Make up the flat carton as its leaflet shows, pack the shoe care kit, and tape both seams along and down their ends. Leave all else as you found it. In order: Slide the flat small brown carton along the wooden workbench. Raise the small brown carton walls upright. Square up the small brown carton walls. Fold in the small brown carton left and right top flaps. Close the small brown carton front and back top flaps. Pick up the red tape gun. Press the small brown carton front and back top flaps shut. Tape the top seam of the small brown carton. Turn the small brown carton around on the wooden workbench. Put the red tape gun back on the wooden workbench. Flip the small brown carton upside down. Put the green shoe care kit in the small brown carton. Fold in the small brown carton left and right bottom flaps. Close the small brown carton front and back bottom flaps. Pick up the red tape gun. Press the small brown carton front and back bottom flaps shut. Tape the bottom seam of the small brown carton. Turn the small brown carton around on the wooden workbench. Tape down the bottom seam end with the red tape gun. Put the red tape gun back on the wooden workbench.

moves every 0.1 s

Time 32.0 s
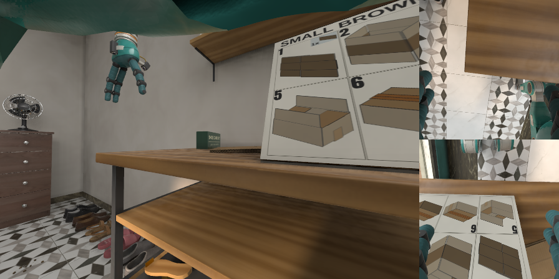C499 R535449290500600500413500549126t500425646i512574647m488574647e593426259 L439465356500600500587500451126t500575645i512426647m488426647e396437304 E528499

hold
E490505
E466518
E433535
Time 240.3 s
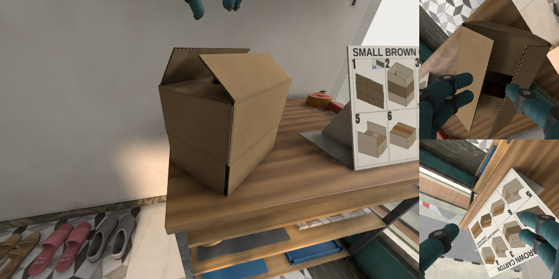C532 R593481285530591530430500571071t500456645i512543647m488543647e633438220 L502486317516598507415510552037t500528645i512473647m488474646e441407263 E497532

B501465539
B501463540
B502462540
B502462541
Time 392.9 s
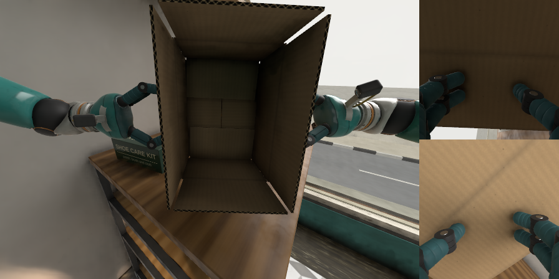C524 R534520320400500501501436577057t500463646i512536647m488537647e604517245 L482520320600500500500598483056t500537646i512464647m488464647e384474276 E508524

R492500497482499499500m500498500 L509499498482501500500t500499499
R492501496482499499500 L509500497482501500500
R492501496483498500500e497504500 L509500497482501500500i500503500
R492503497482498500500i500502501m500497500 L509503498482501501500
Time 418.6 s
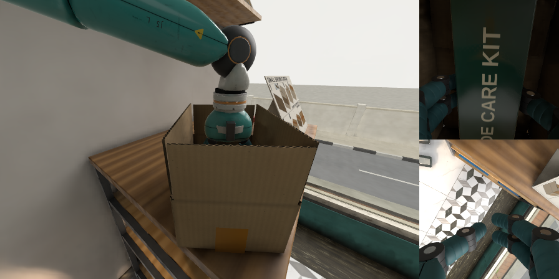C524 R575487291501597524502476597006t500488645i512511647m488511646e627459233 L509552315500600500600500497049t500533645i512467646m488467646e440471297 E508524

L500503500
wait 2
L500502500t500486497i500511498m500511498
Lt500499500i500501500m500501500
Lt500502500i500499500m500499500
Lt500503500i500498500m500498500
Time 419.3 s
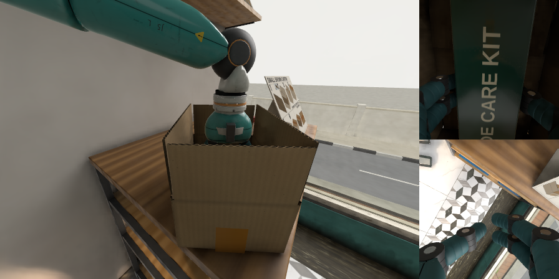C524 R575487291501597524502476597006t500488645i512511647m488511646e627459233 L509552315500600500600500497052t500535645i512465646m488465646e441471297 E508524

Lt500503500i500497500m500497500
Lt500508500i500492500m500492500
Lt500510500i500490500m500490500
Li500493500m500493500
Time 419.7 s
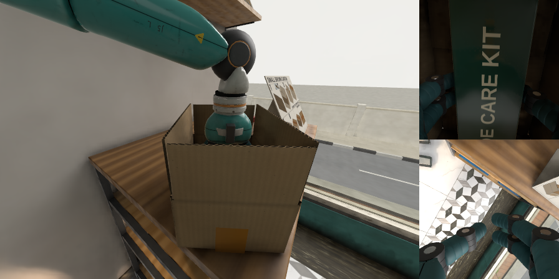C524 R575487291501597524502476597006t500488645i512511647m488511646e627459233 L509553315500600500600500497067t500542645i512458646m488458646e441471297 E508524

hold
hold
hold
hold
L500491500
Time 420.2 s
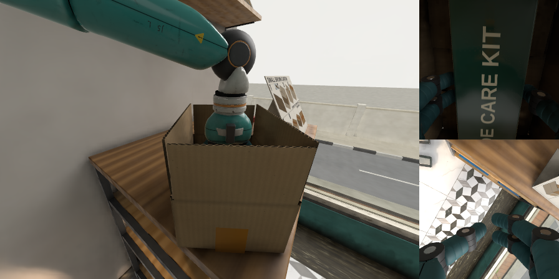C524 R575487291501597524502476597006t500488645i512511647m488511646e627459233 L509552315500600500600500497074t500546645i512455646m488455646e441471297 E508524

L500480500
L500472500
L500468500
L501461500
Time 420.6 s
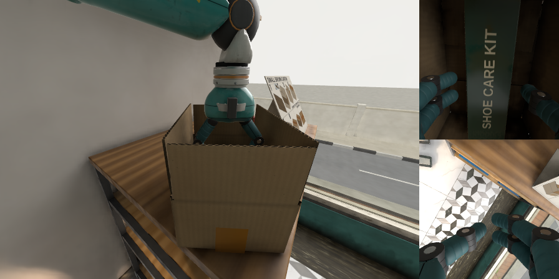C524 R575487291501597524502475597006t500488645i512511647m488511646e627459233 L509540315500600500600500497074t500546645i512455646m488455646e439465297 E508524

L500456500
L500454500
L499454501
L500454501e499474495
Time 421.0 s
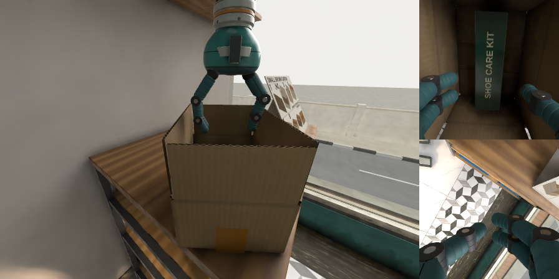C524 R575487291501597524502476597006t500488645i512511647m488511646e627459233 L509520315500600500600500497074t500546645i512455646m488455646e437455296 E508524

L501455500
L501457499
L500463498
L500477499
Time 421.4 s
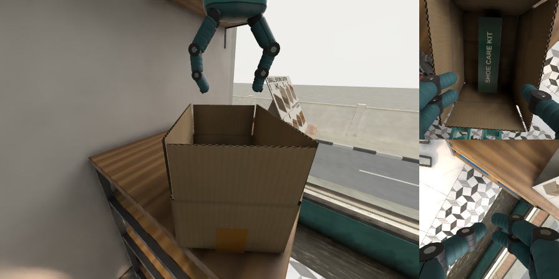C524 R575487291501597524502476597006t500488645i512511647m488511646e627459233 L509502314500600500600500497074t500546645i512455646m488455646e438445294 E508524

L500492500
hold
L500500500
hold
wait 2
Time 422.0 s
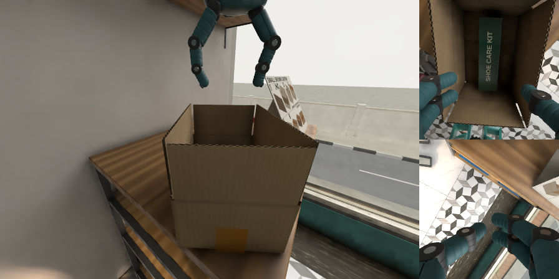C524 R575487291501597525502475597006t500488645i512511647m488511646e627459233 L509502314500600500600500497074t500546645i512455646m488455646e438444293 E508524

L500501500
hold
hold
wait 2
B500498502
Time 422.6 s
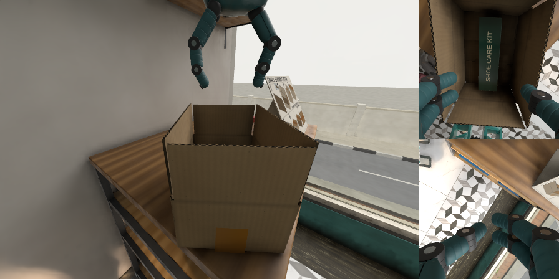C524 R575487291501597525502475597006t500488645i512511647m488511646e627459233 L509502314500600500600500497074t500546645i512455646m488455646e438445293 E508524

B500496505
B500494507
B500492509
L500500500 B499490511
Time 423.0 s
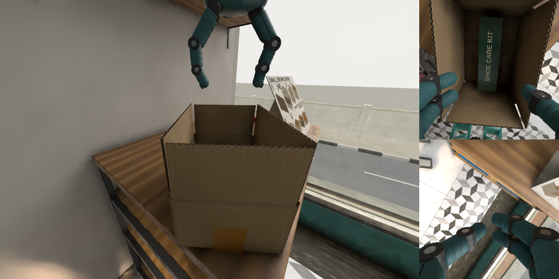C524 R575487291501597524502476597006t500488645i512511647m488511646e627459233 L509502314500600500600500497074t500546645i512455646m488455646e438445294 E508524

B499488513
B500486515
B500484518
B499483520
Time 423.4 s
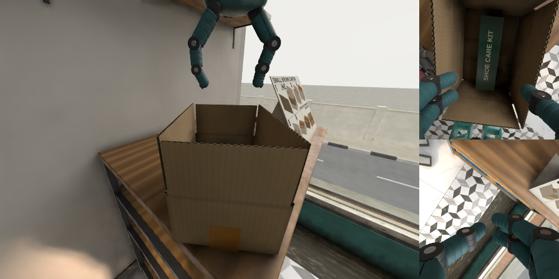C524 R575487291501597524502476597006t500488645i512511647m488511646e627459232 L509502314500600500600500497074t500546645i512455646m488455646e438445294 E508524

B499481522
B500479523
B500477525
B500476527
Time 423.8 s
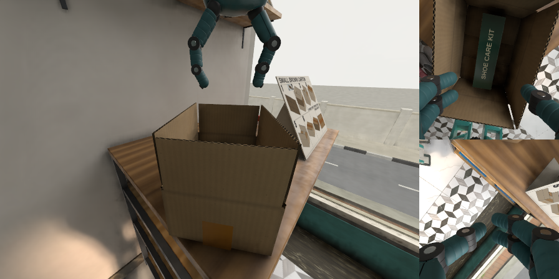C524 R575487291501597524502476597006t500488645i512511647m488511646e626459232 L509502314500600500600500497074t500546645i512455646m488455646e437445294 E508524

B499474530
B499472532
B499471533
B500470534
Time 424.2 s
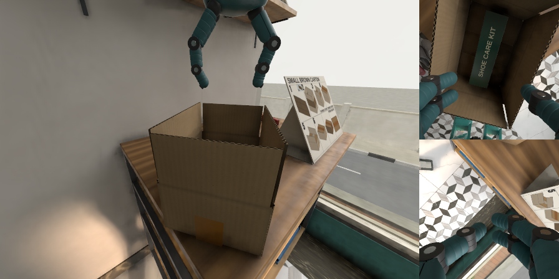C524 R575487291501597524502475597006t500488645i512511647m488511646e626459232 L509502314500600500600500497074t500546645i512455646m488455646e437445295 E508524

B500469536
B500467537
B500466538
B500465539
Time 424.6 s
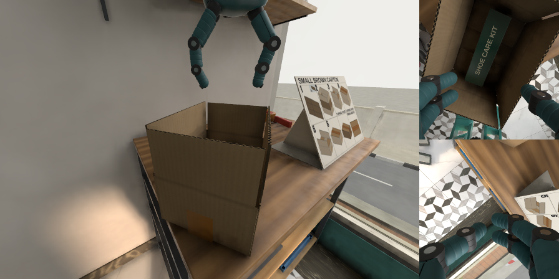C524 R575487291501597524502476597006t500488645i512511647m488511646e626459232 L509502314500600500600500497074t500546645i512455646m488455646e437445295 E508524

B499464540
B499463542
B500462543
B500461544
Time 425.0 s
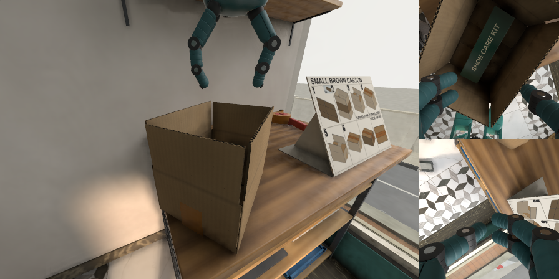C524 R575487291501597524502476597006t500488645i512511647m488511646e626459232 L509502314500600500600500497074t500546645i512455646m488455646e437445295 E508524

B500461544
B500461545
B500460545
B500460545
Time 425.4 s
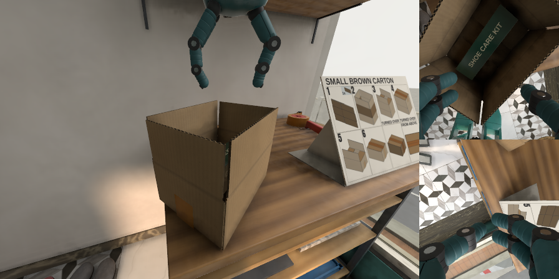C524 R575487291501597524502476597006t500488645i512511647m488511646e626459231 L509502314500600500600500497074t500546645i512455646m488455646e437445295 E508524

B500459546
B500459546
B500459546
B500459546
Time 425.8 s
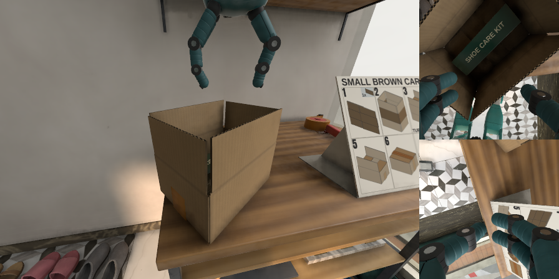C524 R575487291501597524502476597006t500488645i512511647m488511646e626459231 L509502314500600500600500497074t500546645i512455646m488455646e437445295 E508524

B499460546
B499460546
B500460545
B500461544
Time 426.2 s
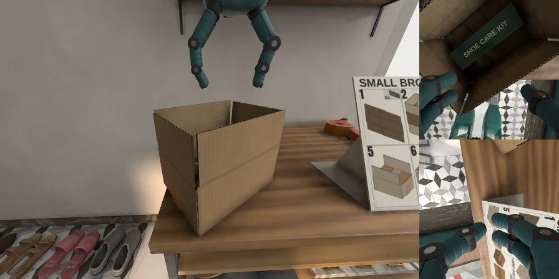C524 R575487291501597524502475597006t500488645i512511647m488511646e626459232 L509502314500600500600500497074t500546645i512455646m488455646e437445295 E508524

B500461544
B500462543
B500463542
B500464541
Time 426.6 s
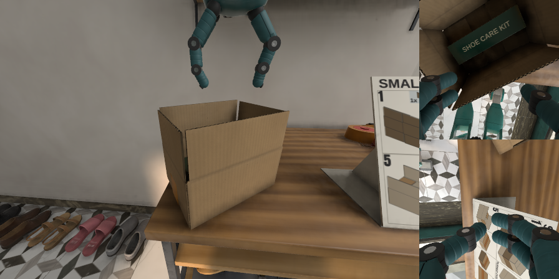C524 R575487291501597524502476597006t500488645i512511647m488511646e626459232 L509502314500600500600500497074t500546645i512455646m488455646e437445295 E508524

B500465540
B499465539
B499466538
B500468537
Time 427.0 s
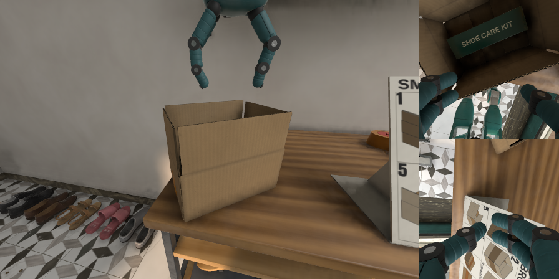C524 R575487291501597524502476597006t500488645i512511647m488511646e627459233 L509502314500600500600500497074t500546645i512455646m488455646e438445293 E508524

B500469535
B500470533
B499472531
B499474530
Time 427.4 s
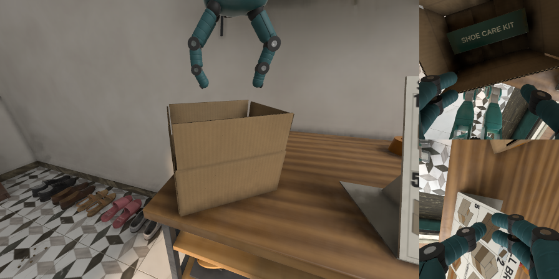C524 R575487291501597524502476597006t500488645i512511647m488511646e626459232 L509502314500600500600500497074t500546645i512455646m488455646e437445294 E508524

B499475529
B500476527
B500478525
B500480523
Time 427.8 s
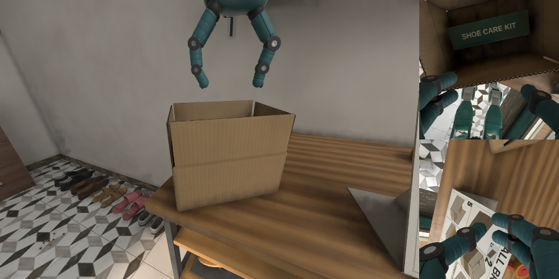C524 R575487291501597524502476597006t500488645i512511647m488511646e626459232 L509502314500600500600500497074t500546645i512455646m488455646e437445294 E508524

B499482521
B499484518
B499485516
B500487514
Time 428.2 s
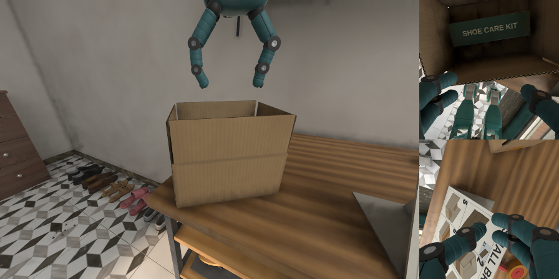C524 R575487291501597524502475597006t500488645i512511647m488511646e627459233 L509502314500600500600500497074t500546645i512455646m488455646e437445294 E508524

B500489513
B500491510
B500493508
B500495505
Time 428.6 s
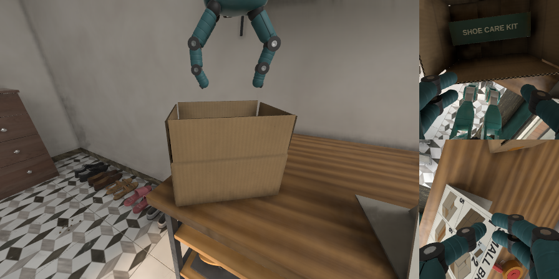C524 R575487291501597524502476597006t500488645i512511647m488511646e627459233 L509502314500600500600500497074t500546645i512455646m488455646e438445293 E508524

B500497503
hold
hold
R492506514500499500500t500501500i500498500m500499500e494498510 L487501505502498495500t500497500i500502500m500502500
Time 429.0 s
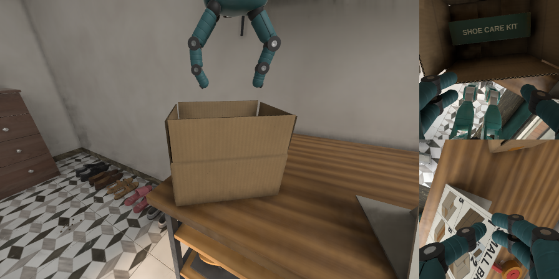C524 R574487292501597525502475597006t500488645i512511647m488511646e627459233 L509502315500600501600500497074t500546645i512455646m488455646e438445293 E508524

R485512528500497500500t500504500i500494500m500495500 L476503509503496490500t500494500i500505500m500505500
R481513533500496500500 L470504510503496487500i500505500m500505500
R482514533500497500500t500504500i500495499m500495500e484507528 L470505509504496487500t500495500i500505500m500505500
R484513533500497500500t500502499m500498499 L472503508504496488500t500495500i500505500m500505500
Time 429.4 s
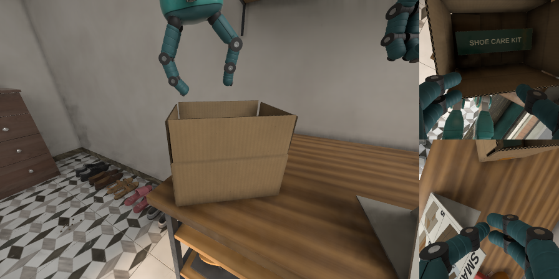C524 R567493306500597524498476597000t500492645i512505647m488506647e621461244 L497503319519598507598481503062t500540645i512460646m488461646e418447291 E508524

R484513533500496500500t500510495i500491496m500492496 L472504508504495488500t500495500i500505500m500505500
R483513534501496500500t500519489i500484492m500485492 L472502509504495488500t500495500i500505500m500505500
R482514534501497500500t500524485i500480489m500481490 L472504509504496488500t500495500i500505500m500505500
R483514533501497500500 L473504509504496488500t500496500i500505500m500505500
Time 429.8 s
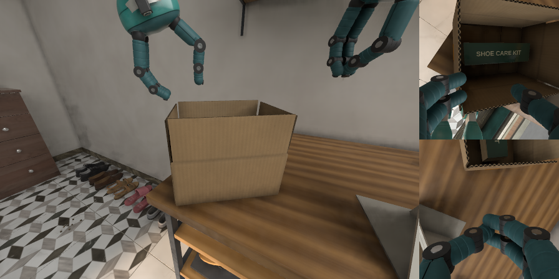C524 R560499321498597524492476597000t500498642i512501645m488501644e612465256 L485505323535592515593463508050t500534645i512466646m488466646e399452285 E508524

R484513533501497500500 L473504508504496488500t500496500i500505500m500505500
R484514532501497500500t500520487 L476506506503496490500t500496500i500505500m500505500
R483514531500497500500 L479509504502497492500t500496500i500505500m500505500
R486518523500498500500 L483513502t500496500i500505500m500505500
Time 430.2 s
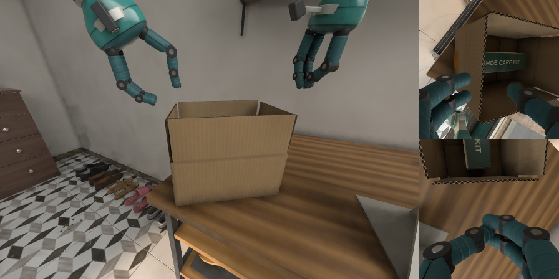C524 R553505334497597523488477597000t500499642i512501645m488501644e602468265 L475508326547586520586451511040t500529645i512472647m488472646e385456276 E508524

R488521514 L487515500t500496500i500505500m500505500
R491523509 L490517499t500496500i500505500m500505500e493502493
R492523508 L492517498t500496500i500505500m500505500
R494521505 L495518499t500496500i500505500m500505500
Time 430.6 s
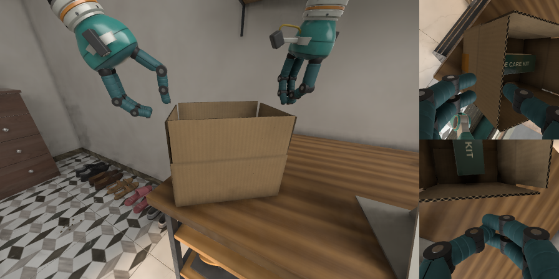C524 R549515339497597524488476596000t500499642i512500645m488501644e597473268 L471515325547586520586451511029t500524645i512478646m488478646e382458273 E508524

R496522501 L499520500t500496500i500505500m500504500
R498520500 L502518501t500496500i500505500m500504500
R498518500 L503516501t500496500i500505500m500504500
R498511500 L502510500t500496500i500505500m500504500
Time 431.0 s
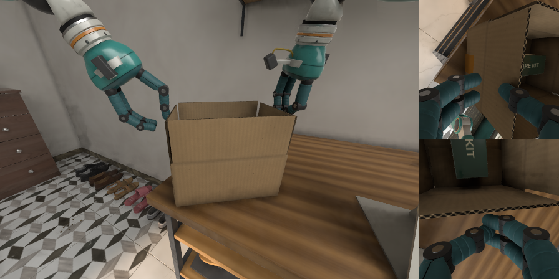C524 R548523339497597524488476596000t500499642i512500645m488501644e596477268 L472523326547586520586451511019t500519645i512484647m488483646e382461274 E508524

R499503500 Lt500496500i500505500m500505500
Lt500496500i500505500m500505500
Lt500496500i500505500m500505500
Lt500496500i500505500m500505500
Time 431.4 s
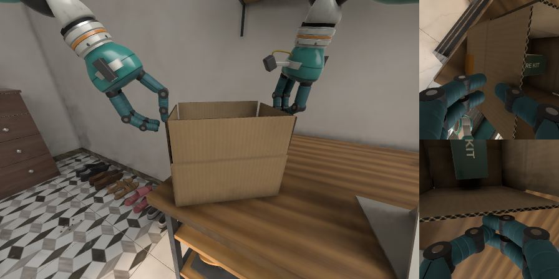C524 R548524339497597524488476596000t500499642i512500645m488501644e596478268 L472523325547586520586451511009t500514645i512489647m488488646e382462274 E508524

Lt500496500i500505500m500505500
Lt500496500i500505500m500505500
Lt500496500i500505500m500505500
R497499500 L502500501t500496500i500503500m500504500
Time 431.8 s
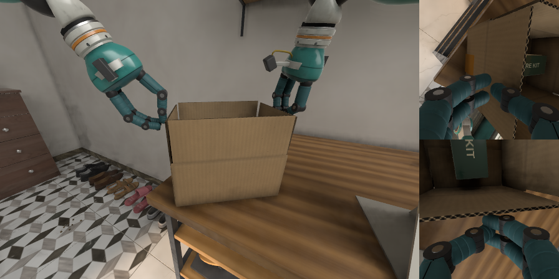C524 R548524339497597524488476596000t500499642i512500645m488501644e596478268 L472523325547586520586451511000t500510645i512495647m488494647e382462274 E508524

R492497500 L506500501t500496501
R489496499 L510500501t500500501m500501500
R488496498 L511499501500500501500t500494497i500506497m500506497
R488497498 L511499502500500502500t500485492i500512494m500512494
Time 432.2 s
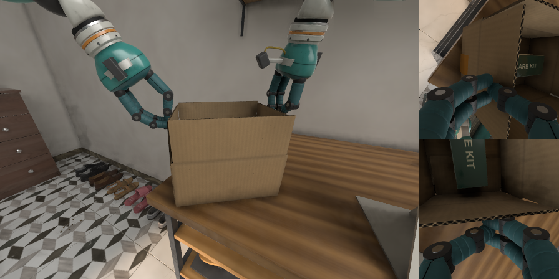C524 R543522338497597524488476596000t500499642i512500645m488501644e594477269 L476523326546587520587452511000t500506645i512497646m488497646e385462276 E508524

R487498498 L513499502500500503500t500477486i500519490m500519490
R485499498 L514501502499500503500t500477485i500519489m500519489
R483500498 L515502502499500503500
R482502498 L515504502500500504500t500482488i500518490m500517490
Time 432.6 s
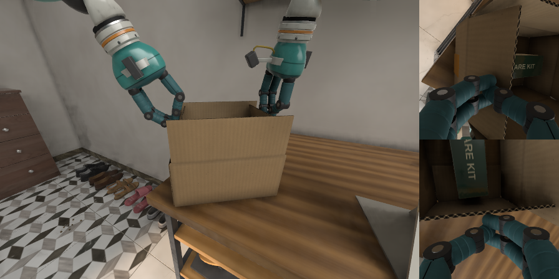C524 R537522338497597524488476596000t500499642i512500645m488501644e591477271 L482523327541589519589456511000t500501642i512500645m488499645e391462281 E508524

R482504497 L515505502500500504500t500486492i500515493m500514493
R486505498 L513505502t500489494i500512495m500511495
R491503499 Lt500493496i500509496m500508496
L503502501500500500500t500496498i500506497m500506498
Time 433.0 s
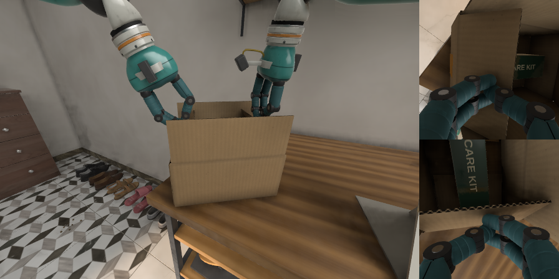C524 R533523337497597524488476596000t500499642i512500645m488501644e588478272 L485525327539590519591459511000t500503643i512500646m488498645e396463284 E508524

Lt500497499i500503498m500504499
L501501501t500495498i500504498m500505498
R498502500 L502501501i500505497
R492506499 L510503502500500501500
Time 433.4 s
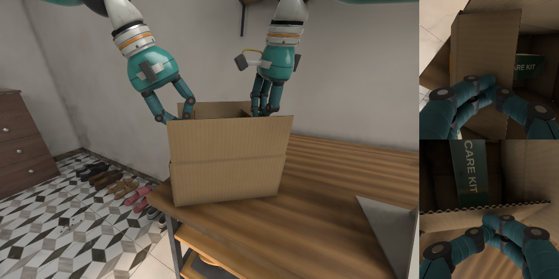C524 R533523337497597524488476596000t500499642i512500645m488501644e588478272 L486525327538591519591459511000t500503644i512499646m488498646e396463285 E508524

R487510498 L518505502500500503500t500494497m500506497
R485513498 L519508502500500504500t500492496i500507496m500508496e522499513
R485514498 L516512502500500504500t500491495i500508496m500509496
R487516498 L512514502499500504500t500490494i500509495m500510495
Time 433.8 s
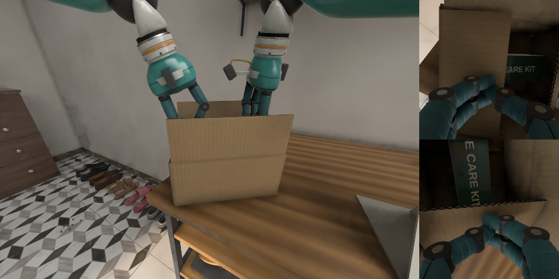C524 R527528336497597524488476596000t500499642i512500644m488501644e584481273 L493528328533593518593465511000t500503643i512499645m488498645e404463289 E508524

R489517498 L509514502499500504500t500489494i500510495m500511495
R492519499 L507516501500500504500t500488494m500511495
R495519500 L506518501500499504500t500488493i500511494
R496516500 L504518500500499503500t500487492m500511494
